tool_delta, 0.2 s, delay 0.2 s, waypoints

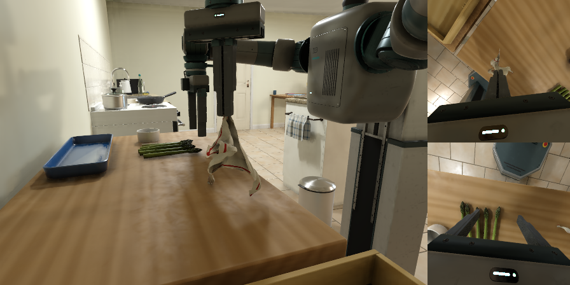R -56 154 797, -1 100 0, 30 1 -95, 110. L 20 53 461, 1 100 0, -94 1 35, 2. Base. Camera 235, 0 24 97, 100 2 0

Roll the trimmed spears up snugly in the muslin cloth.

R501500500 L492535550499500505498
